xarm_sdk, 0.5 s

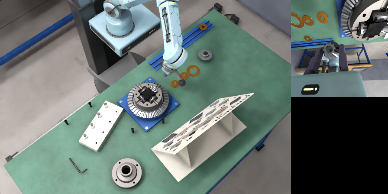R 570 -117 169, -25 0 -97, 10 -99 -2, 44. Base. Camera 1175 -712 1453, -39 30 -87, 66 75 -4
arm.set_servo_cartesian([570.2, -116.7, 169.2, -178.7, 14.4, 5.9])
arm.set_gripper_position(518)
base.move(0.0, 0.0, 0.0)

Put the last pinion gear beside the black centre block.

arm.set_servo_cartesian([545.5, -184.0, 177.2, -179.3, 23.4, 2.9])
arm.set_gripper_position(405)
